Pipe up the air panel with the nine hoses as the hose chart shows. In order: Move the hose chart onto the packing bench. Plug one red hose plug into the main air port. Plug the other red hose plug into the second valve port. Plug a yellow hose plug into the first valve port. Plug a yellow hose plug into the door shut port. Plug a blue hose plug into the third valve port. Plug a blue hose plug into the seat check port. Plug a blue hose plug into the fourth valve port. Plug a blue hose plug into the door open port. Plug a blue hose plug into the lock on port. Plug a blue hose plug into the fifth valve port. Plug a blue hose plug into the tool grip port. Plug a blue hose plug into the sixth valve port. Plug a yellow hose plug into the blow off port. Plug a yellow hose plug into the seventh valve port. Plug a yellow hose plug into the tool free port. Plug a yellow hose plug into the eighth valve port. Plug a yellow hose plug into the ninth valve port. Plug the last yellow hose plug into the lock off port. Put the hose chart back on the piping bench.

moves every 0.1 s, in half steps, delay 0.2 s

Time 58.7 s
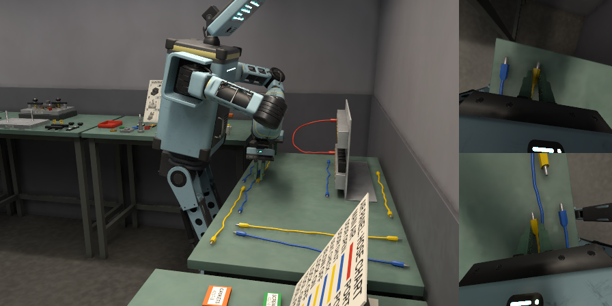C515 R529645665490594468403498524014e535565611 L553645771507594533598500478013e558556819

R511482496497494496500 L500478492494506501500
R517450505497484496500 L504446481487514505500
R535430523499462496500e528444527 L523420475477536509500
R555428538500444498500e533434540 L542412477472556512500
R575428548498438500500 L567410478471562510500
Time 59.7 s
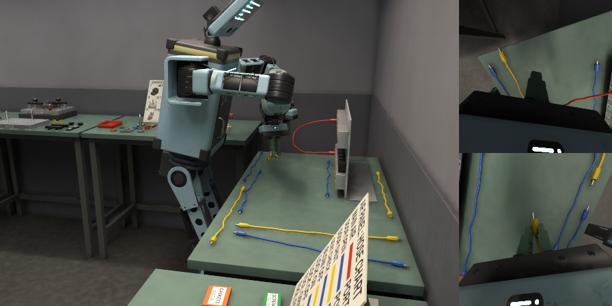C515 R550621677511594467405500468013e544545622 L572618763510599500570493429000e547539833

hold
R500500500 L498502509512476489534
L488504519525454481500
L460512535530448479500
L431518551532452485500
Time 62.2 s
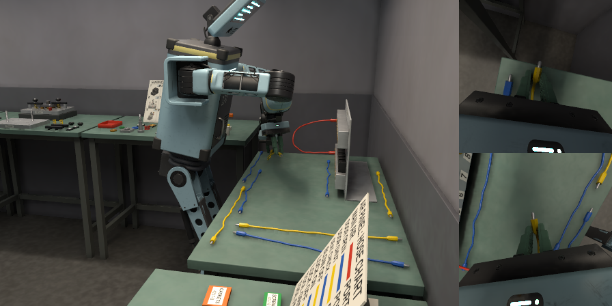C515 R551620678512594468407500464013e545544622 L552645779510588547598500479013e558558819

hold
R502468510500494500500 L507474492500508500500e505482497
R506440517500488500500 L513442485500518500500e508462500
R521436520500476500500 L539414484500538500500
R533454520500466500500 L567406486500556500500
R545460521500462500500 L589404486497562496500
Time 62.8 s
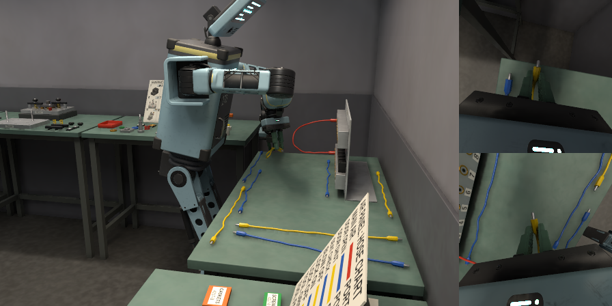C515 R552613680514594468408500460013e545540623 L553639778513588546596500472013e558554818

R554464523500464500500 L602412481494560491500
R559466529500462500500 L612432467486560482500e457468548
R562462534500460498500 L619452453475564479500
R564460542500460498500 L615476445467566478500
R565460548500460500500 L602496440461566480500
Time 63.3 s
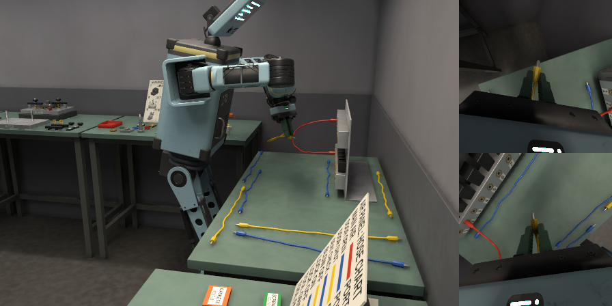C515 R564602686523594474427499432013e545532625 L577616772541588526567491427013e552538828

R568456553500462500500 L574510446458564484500e450530543
R566456554500464498500 L545516460457560489500e443540542
R549470541500472498500 L520514477464546493500e454532532
R532480524502482498500 L506508489475528497500e475514516
R521494512502490500500 L498510490484518501500e489506506
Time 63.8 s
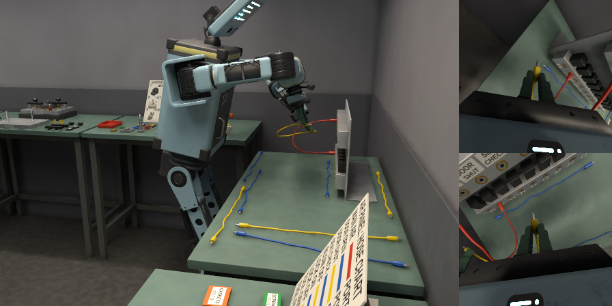C515 R581591699530594484455499411013e546527633 L600614758553578467514454412013e539543839

R519494512500490500500 L498508490486516501500
R519492514500490500500 L498510492486518501500
R520494516500490500500 L497512495486518503500
R519492514500490500500 L499508494486516501500
R520496510500492500500 L502508489488514500500e511500494
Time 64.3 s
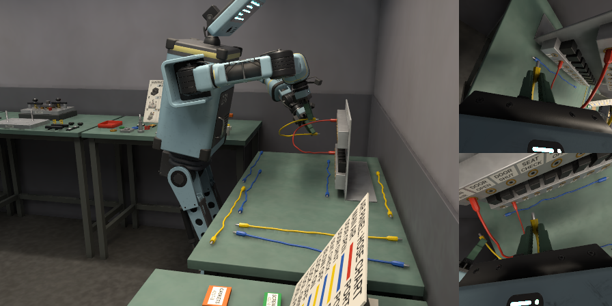C515 R588588704533594489467500406013e546526637 L601616755545570444496439421013e535545842

R521506504500494498500 L507512484488512502500e514510491
R522514499500494498500 L512516481488510502500
R522514499500494500500 L514516481488508502500
R520514500 L512518479490508502500
R522514499500496500500 L512516479488508502500e498556492
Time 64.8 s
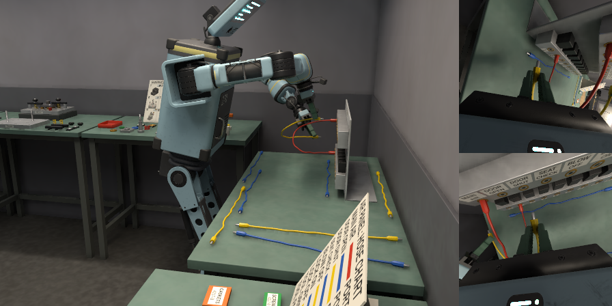C515 R594588706534594491474500403013e547527639 L603619752537563431487430430013e539546839

R526520497 L518520478490506500500e500562488
R531528493500498500500 L523530475e510556480
R527524494 L521524475e514536479
R513512495 Le508516488
L504498499
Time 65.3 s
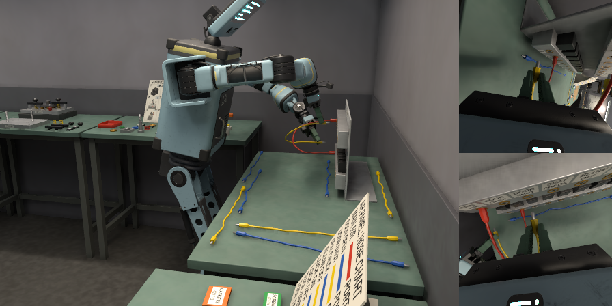C515 R601593706534594492477500403013e548531641 L608624746532557425484425436013e540560836

hold
hold
hold
hold
R518500496 L501504467e515510485
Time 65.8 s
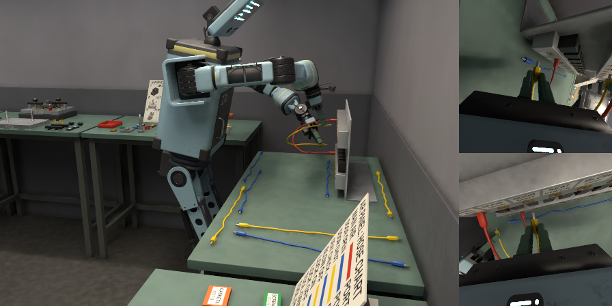C515 R602595705534594492477500403013e548532641 L609626745532557425484425436013e541562834

R536500495 L501508436e532512469
R540502494 L503510426e542506458
R533500493 L509506435e541498461
R523498493 L516504458e530500467
R515502493 L522504479e518508478
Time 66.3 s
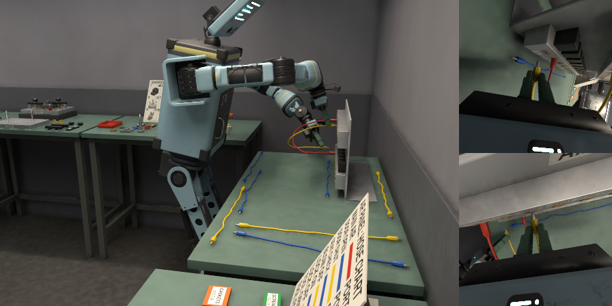C515 R608595704533594492477500403013e548534644 L609627734532557425484425436013e547563829

L531500490
L529506492
L522500496500498500500
hold
hold
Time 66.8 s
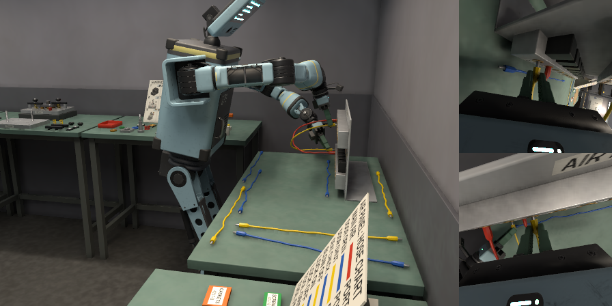C515 R609594704533594492477500403013e548534645 L615628728532558425485425436013e552566822

hold
R524500489498502492500 L524490499497496495500
R537498482498502488500 L536482499496494491500
R541498481 L536482499
R539500484 L534484497
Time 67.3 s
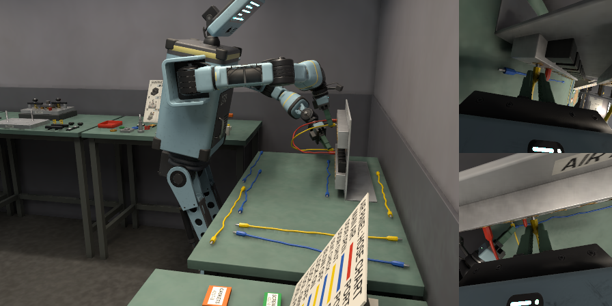C515 R609594704533594492477500403013e548534645 L616628727533558425485425436013e552566822

R532502485 L538482496
R535500481497504495500 L544480497494494491500
R533500483
R529502484498502492500 L540482496
hold
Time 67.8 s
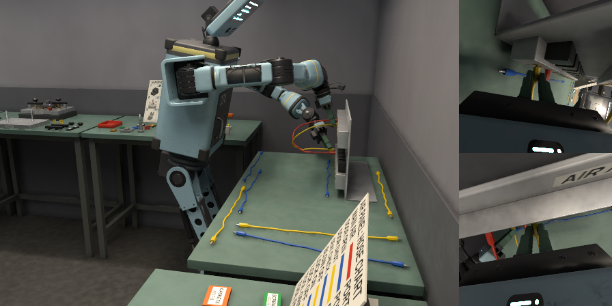C515 R612593703535593491477500403013e548534646 L617627728532558425485425436013e553567821

R525502485
hold
hold
R509504494500502500500 L516492497499496494500
R496504501501500504500 L496500499500500498500
R493504504 L492502500500500500500
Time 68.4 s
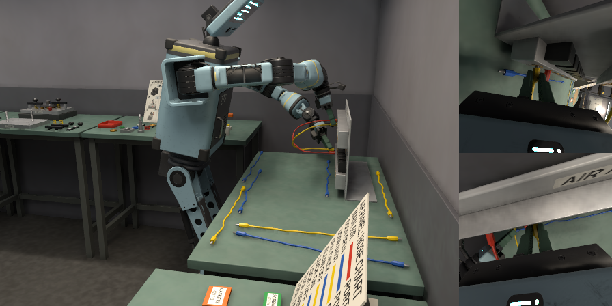C515 R613593703535593492477500403013e548534646 L617627728532558425485425436013e553567821

hold
hold
hold
R494504501501500504520 L493502497500502502520
hold
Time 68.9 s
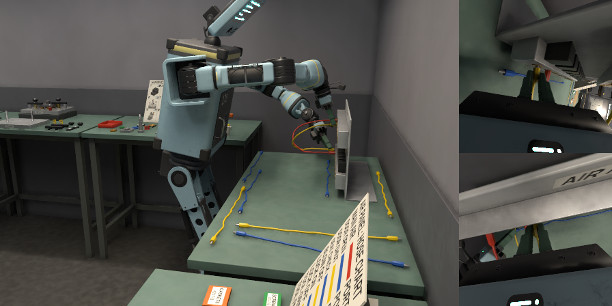C515 R612593703535593492477500403013e548534645 L617627728533558425485425436013e553565822

L494502499
R498496500500500500500
hold
R500500500
hold
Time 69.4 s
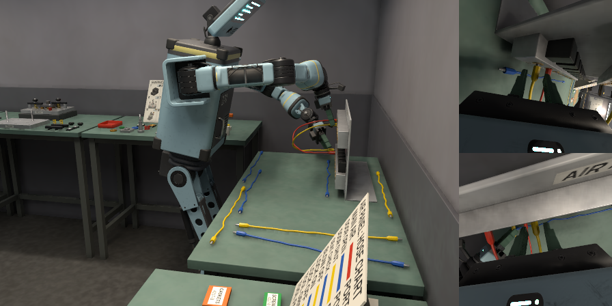C515 R612594704534594492477500403033e548534645 L616628727532558425485425436033e552565822

hold
hold
R502502500 L504500497
R504504499500500500468 L507500496500500500468
hold
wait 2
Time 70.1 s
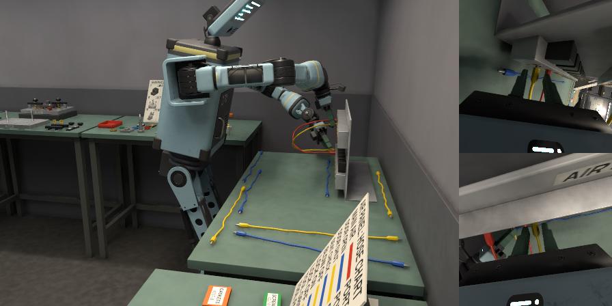C515 R612595703533594492477500403019e548534646 L617628727532558425485425436024e553566821

hold
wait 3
R512496491498502492500 L518486500497496495500
R521492483498502488500 L535476501494492489500
R525492485 L537476500
R526494486 L536478499
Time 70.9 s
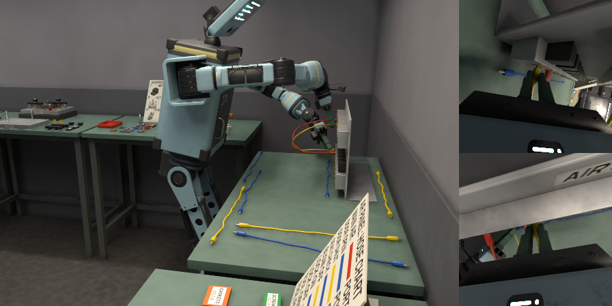C515 R612595703534594492477500403013e548534645 L617628727532558425485425436013e553566821

R528492486 L538474496
R532490485498502490500 L542470495494494489500
R533490481 L547470498493492487500
R536490476496504491500 L549472500
R536494474 L547478500493492487500
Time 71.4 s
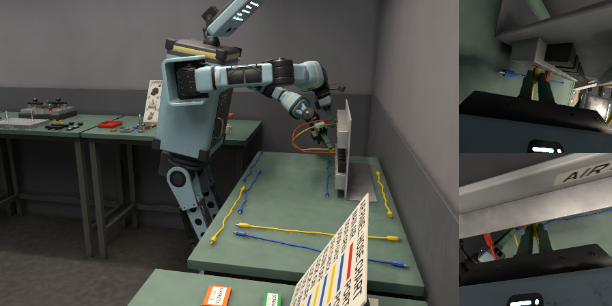C515 R612595703535593492477500403013e548535646 L617628727532558425486425436013e553567821

R536496474 L547482500494492489500
R536496476 L545480499
R535494481498504490500 L544478497
hold
hold
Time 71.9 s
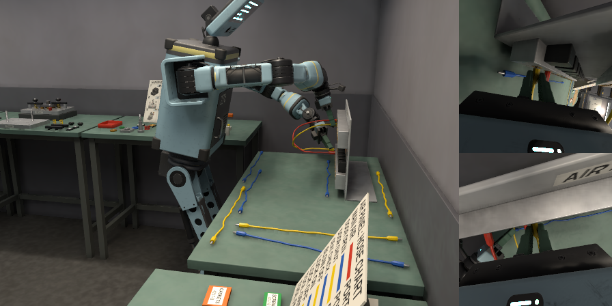C515 R612594703535593492478500403013e548535646 L617627727532557425485425436013e553567820

R514496491499502496500 L520490498499496494500
R498500500500500502500 L498500498500500498500
R493500504 L494502499500502500500
L493502497
hold
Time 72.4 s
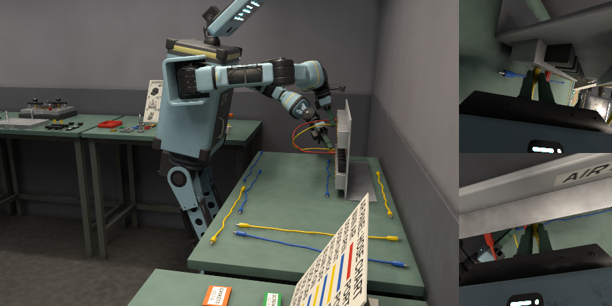C515 R612594703534594492477500403013e548534645 L617627727533558425486425436013e553566821

hold
R494500501501500504520 L493502497500502502520
L494502499
hold
hold
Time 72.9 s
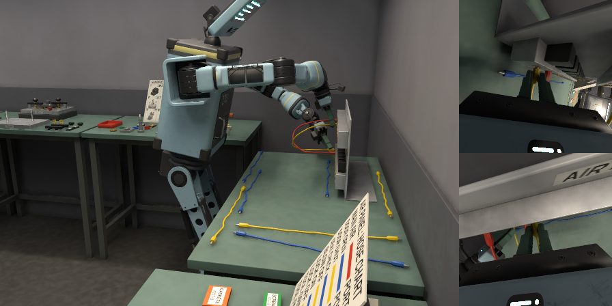C515 R612595703534594492477500403020e548534645 L616628727533558425485425436021e552567822

hold
hold
hold
hold
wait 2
L502496500
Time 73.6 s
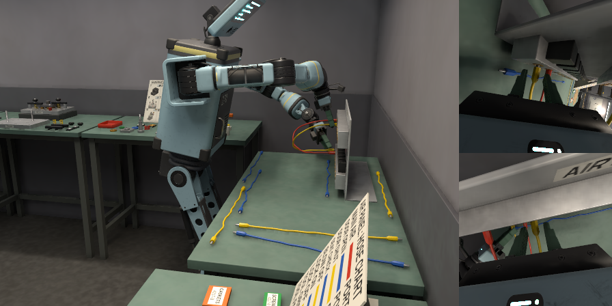C515 R611595704533594492477500403033e548534645 L616628727532558425485425436033e552567822

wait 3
L502498498500500500467
hold
L502500500
L502500500
hold
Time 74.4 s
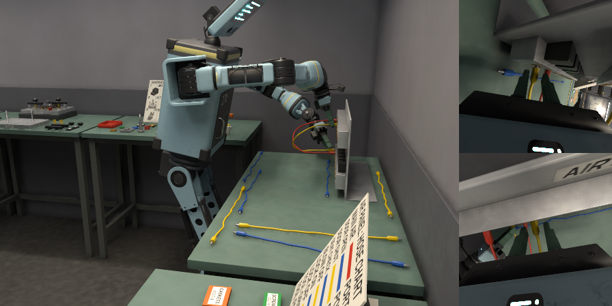C515 R611595704533594492477500403033e548534645 L617628727532558425485425436026e552566821

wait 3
L520486500496496493500
L537476500496492489500
L539476500496492489500
L536478499
L536474495
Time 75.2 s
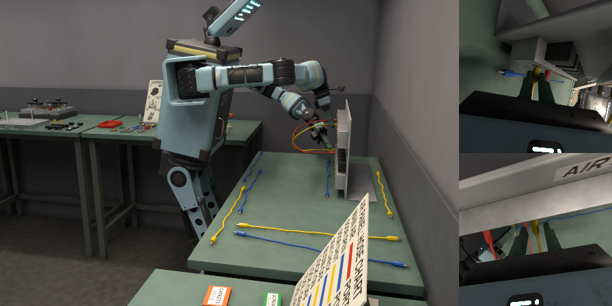C515 R611594704533594492477500403033e548534645 L617628727533558425485425436013e552567821

L540470494494494489500e507492494
L542470497
L547472498493492487500
L545478501494490489500
L531486500494494493500
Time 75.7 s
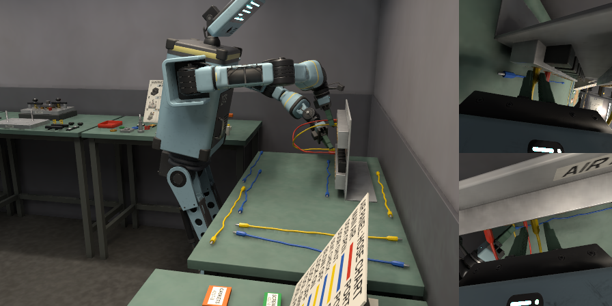C515 R611594704533594492477500403033e548534645 L618627727532558425485425436013e553566821

L528484496
L527482494
hold
hold
hold
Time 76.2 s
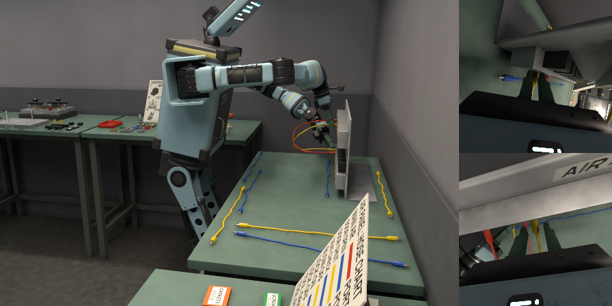C515 R611594704533594492477500403033e548534645 L620627728534557425485425436013e553567820

L509492496497500496500
L495502497500504502500
L491504496501504504500
hold
hold
hold
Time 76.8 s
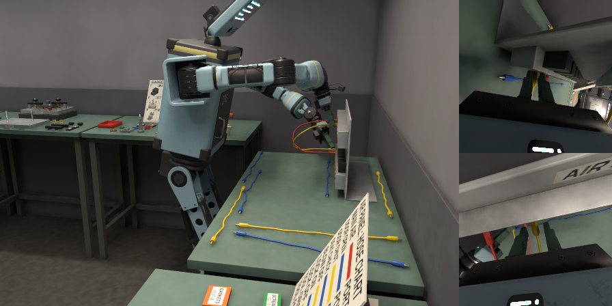C515 R611595704533594492477500403033e548534645 L620627728533557425485425436013e553566821

L493502497500502502520
hold
hold
hold
hold
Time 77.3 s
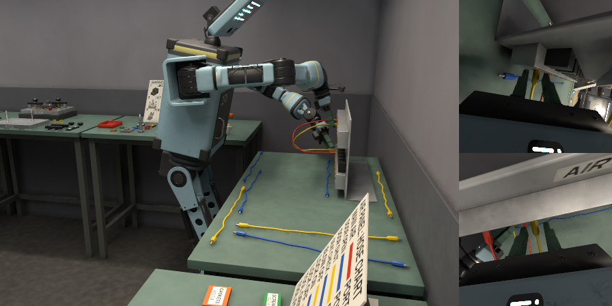C515 R611595704533594492477500403033e548534645 L619628727532558425485425436033e553567821

hold
R483470506500502498500 L483480526
R466446503500508498500 L464456550500498502500
R459458478500532500500 L449426560501494504500
R460496445502556502488 L441410551504490507500
R467526421502560500500 L445402540512488510500
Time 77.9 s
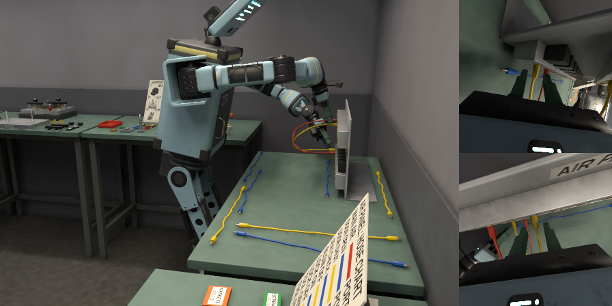C515 R608589704534594491475500403033e548530644 L615623732532558425486425436033e549563826

R471542410502552500500 L451406531518488508500
R472552404504548497500 L449404531528488508500
R471554400507552492500 L445398538537488509500
R469554398510554490500 L443396542546488513500e493446506
R469552398510552488500 L445404542553484518500
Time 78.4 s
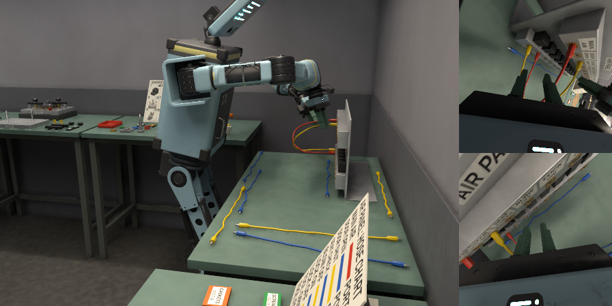C515 R599595684527594478432502427021e546531629 L600598743535570437498433425033e538546840

R471550398509552486500 L449410539560482522500
R470554396507554484500 L451424539565480527500
R470552394507554482500 L453422538560482524500
R467550390504554481500 L450412535542490516500e529440463
R468550394502554479500 L457422527522496510500e505454485
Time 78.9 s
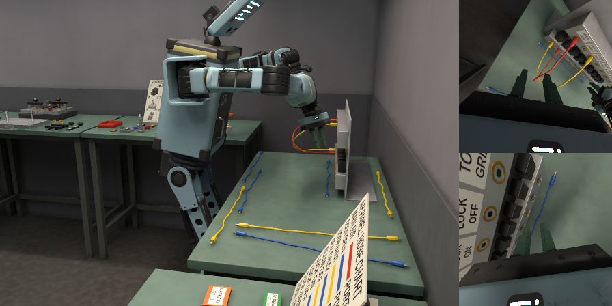C515 R591610656526592472407517469021e538539607 L585575755527595483518478404033e544532835

R469550398499558476500 L475460515
R482556416497552478500 L493490506
R506558450498534482500 L502500500502500502500
R518550480498516488500e506524511 L502500500
R511526496
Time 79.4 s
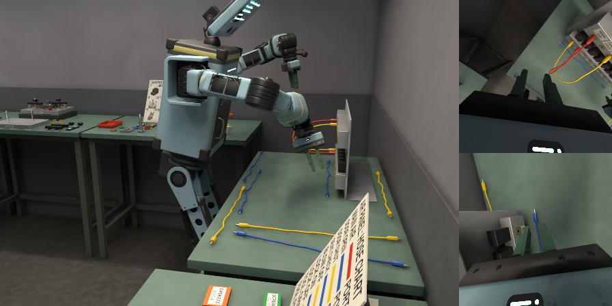C515 R583622630528588461407535514021e527548592 L577561761520598504524499403033e547523831

hold
hold
hold
hold
hold
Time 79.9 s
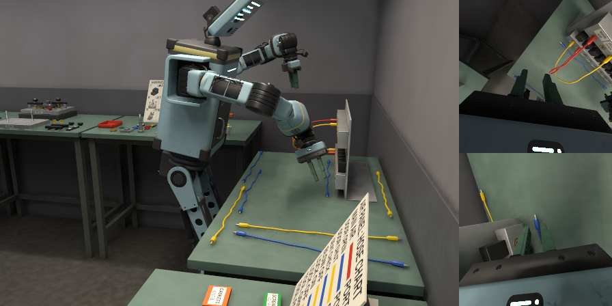C515 R585631626529585457412542523021e528551593 L577561761519598505524500403033e547523830

L500502500
hold
hold
hold
R511522494502498508500
R522546489503496514500
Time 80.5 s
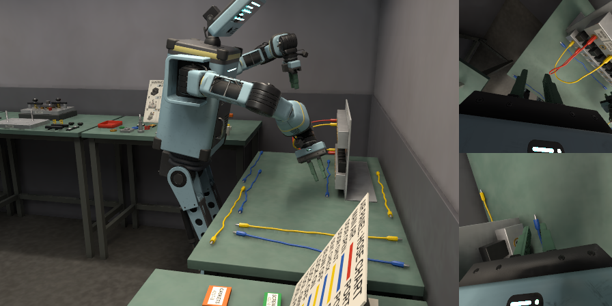C515 R585631626529585457412542523021e528551593 L577561761519598505524500403033e547523830

R525556491502498512500
R522552496501498506500 L502500500
R514534497
R504516499502500500495
R496506499
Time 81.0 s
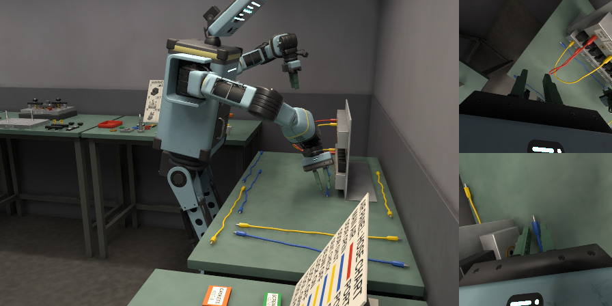C515 R590641624523588459409534522021e530556598 L577561761519598505524500403033e547523830

R488504502500500500500
R475504507
R465502509
R459502509
R463500508500500500518
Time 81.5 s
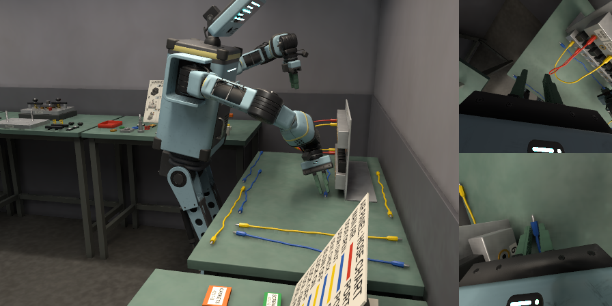C515 R588643625523588459409535522016e529558598 L577561761519598505524500403033e547523830

R477496505
R492490502500500502500
R500488500502500510500
R502488500504500518500
R502496500507500535500
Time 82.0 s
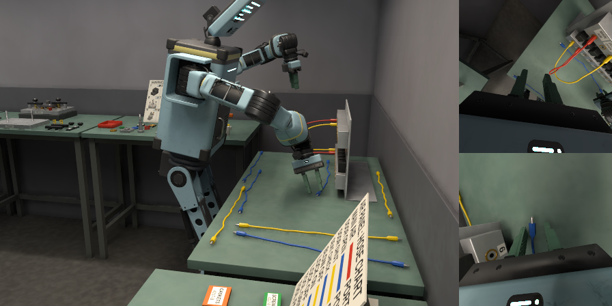C515 R581643627523588459409534522034e527557595 L577561761519598505524500403033e547523830

R502502502512500547500
R505510503510500537500
R501520504506500521500
R498522500502500510500
R498520498501500504466
